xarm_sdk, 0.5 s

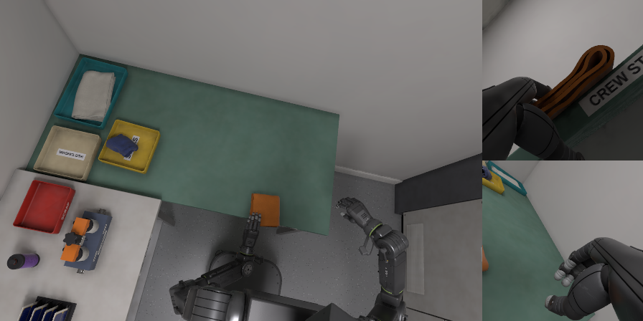R 447 -183 242, 25 24 -94, 67 66 34, 21, tips 13 22 105, 17 56 105, 4 56 105, -11 56 102, -23 58 92. L 371 81 -18, 92 -1 -40, -40 0 -92, 81, tips 13 7 104, 18 -86 105, 3 -86 105, -11 -86 102, -23 -85 87. Base. Camera 217 255 1213, 32 -4 -95, 21 -97 11
right.set_servo_cartesian([447.1, -182.9, 242.0, 159.9, 0.3, 134.6])
right.set_gripper_position(218)
right.move_thumb(12.8, 22.5, 104.6)
right.move_index(17.4, 55.7, 105.3)
right.move_middle(3.7, 55.8, 105.0)
right.move_ring(-10.8, 56.4, 102.3)
right.move_little(-23.3, 57.6, 91.7)
left.set_servo_cartesian([371.3, 80.9, -18.1, -113.3, -0.2, -90.8])
left.set_gripper_position(850)
left.move_thumb(12.9, 7.2, 104.3)
left.move_index(17.9, -86.1, 105.1)
left.move_middle(3.0, -86.0, 104.8)
left.move_ring(-10.7, -86.3, 102.2)
left.move_little(-23.2, -85.1, 87.3)
base.move(0.0, 0.0, 0.0)

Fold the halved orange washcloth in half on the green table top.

right.set_servo_cartesian([447.3, -183.1, 241.8, 159.9, 0.3, 134.6])
right.set_gripper_position(220)
right.move_thumb(12.9, 22.4, 104.7)
right.move_middle(3.8, 55.6, 104.9)
right.move_little(-23.2, 57.6, 91.7)
left.set_servo_cartesian([357.7, 80.4, -20.4, -110.6, -0.2, -90.8])
left.set_gripper_position(846)
left.move_thumb(12.9, 6.9, 104.3)
left.move_index(17.9, -85.8, 105.2)
left.move_middle(4.0, -85.2, 105.8)
left.move_ring(-10.7, -85.9, 102.3)
left.move_little(-23.2, -85.6, 87.4)
